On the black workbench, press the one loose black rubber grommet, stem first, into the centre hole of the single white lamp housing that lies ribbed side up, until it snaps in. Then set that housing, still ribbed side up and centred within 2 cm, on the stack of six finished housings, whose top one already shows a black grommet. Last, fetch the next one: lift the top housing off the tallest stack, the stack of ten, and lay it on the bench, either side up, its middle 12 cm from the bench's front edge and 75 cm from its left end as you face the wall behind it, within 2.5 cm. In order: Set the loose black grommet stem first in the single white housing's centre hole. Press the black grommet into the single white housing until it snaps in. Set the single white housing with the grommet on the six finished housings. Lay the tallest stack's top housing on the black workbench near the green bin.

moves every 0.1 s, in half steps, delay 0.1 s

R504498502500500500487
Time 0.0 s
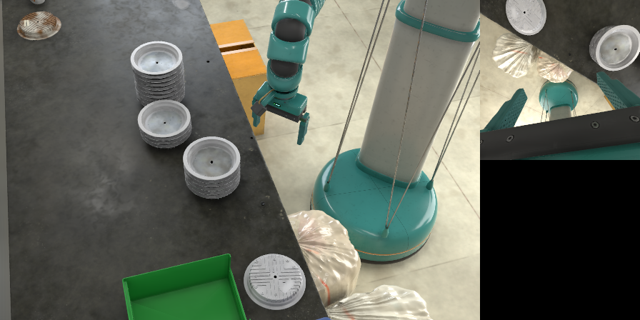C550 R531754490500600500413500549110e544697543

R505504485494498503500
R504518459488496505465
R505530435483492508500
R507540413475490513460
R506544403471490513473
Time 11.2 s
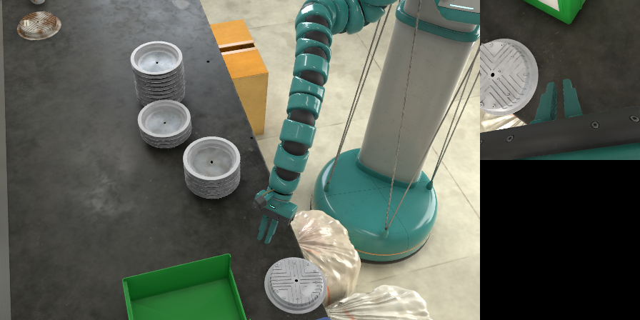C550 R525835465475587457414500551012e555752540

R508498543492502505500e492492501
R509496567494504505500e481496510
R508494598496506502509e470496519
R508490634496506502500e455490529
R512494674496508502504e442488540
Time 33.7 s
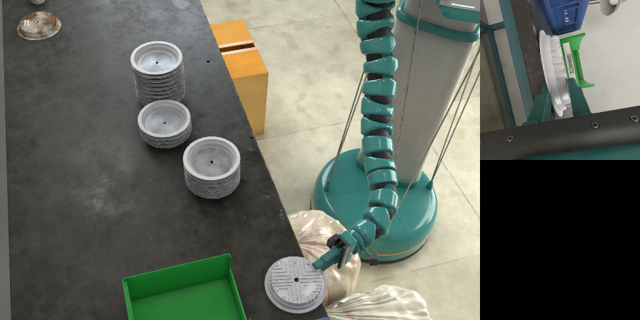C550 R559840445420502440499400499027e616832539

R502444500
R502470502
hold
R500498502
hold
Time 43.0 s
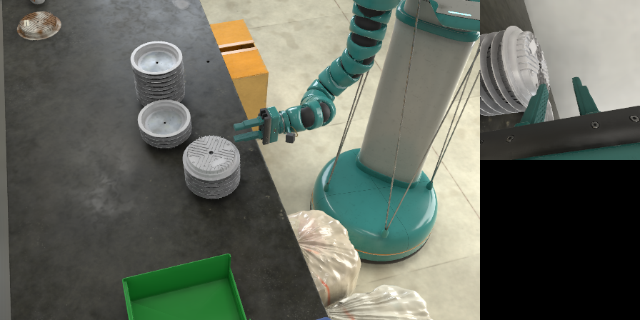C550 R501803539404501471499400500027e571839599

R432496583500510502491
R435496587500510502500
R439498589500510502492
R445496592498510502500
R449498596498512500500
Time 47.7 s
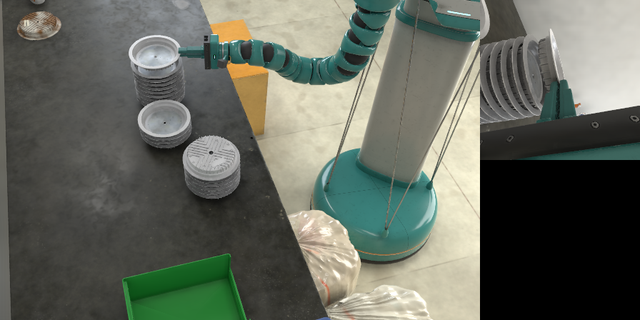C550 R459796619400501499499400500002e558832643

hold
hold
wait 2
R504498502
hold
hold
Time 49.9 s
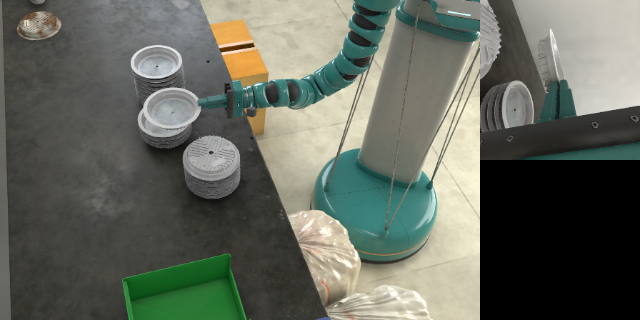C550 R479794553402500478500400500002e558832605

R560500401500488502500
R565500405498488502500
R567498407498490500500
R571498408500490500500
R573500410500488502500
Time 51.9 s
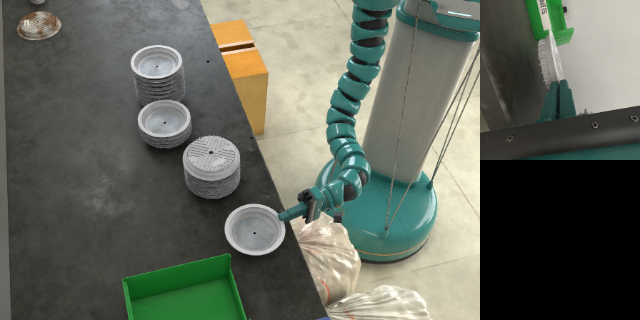C550 R537836479411500454501400500002e595847564

R500532500
R500528502
R500518502
hold
hold
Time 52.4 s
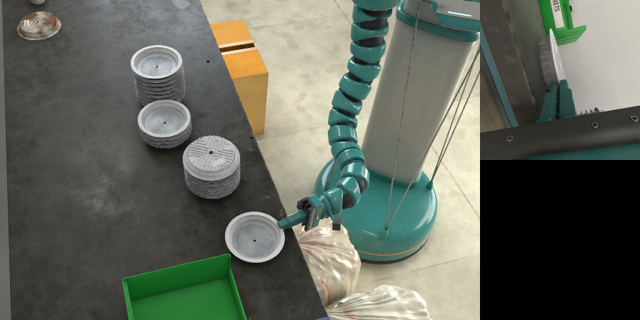C550 R537842479411500454500400500002e596849564

R500500502500500500515
R500500502500500500508
hold
hold
R506496501
R523496512
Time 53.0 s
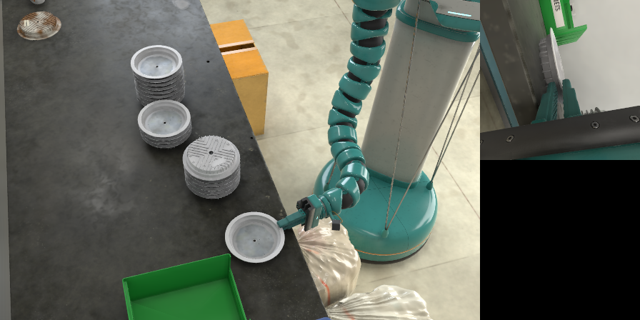C550 R537842479411500454500400500010e596849564

R540490520500500500535
R540464520
R529434513500502500540
R521410508498500500540
R515406507500502500540
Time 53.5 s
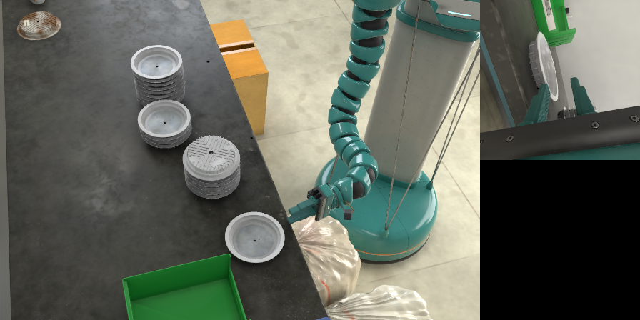C550 R545833483411501454499400500044e598848567

R513416505500502502540
R510438503500500502538
R506466503
R502488502
hold
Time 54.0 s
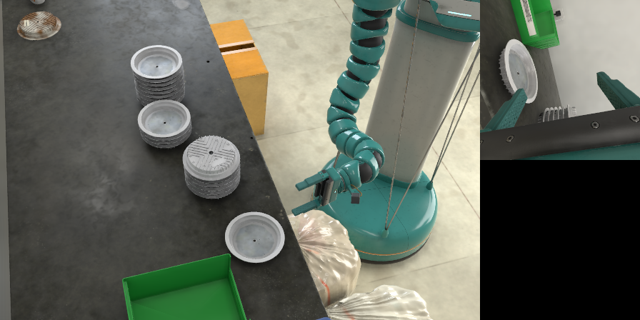C550 R547817485412501453500400499110e597841564

hold
hold
hold
R502498500
hold
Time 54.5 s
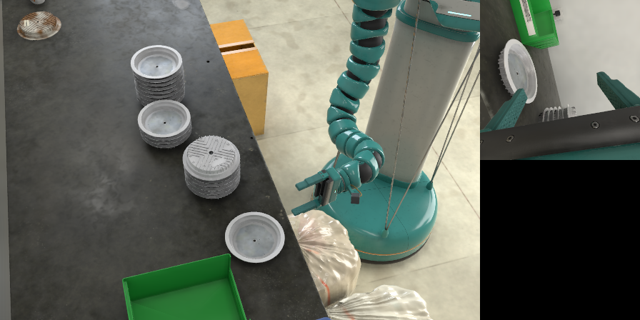C550 R547817484411500454500400499110e597841564

hold
hold
hold
hold
hold
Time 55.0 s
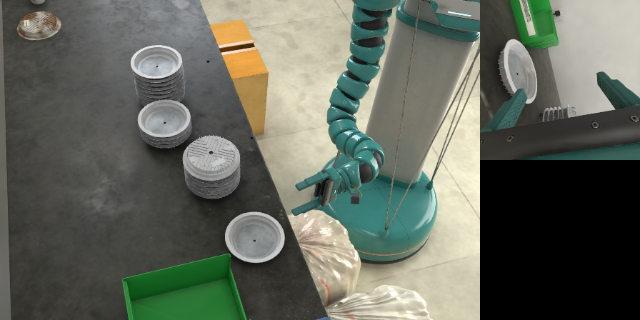C550 R547817484411500454500400499110e597841564

done
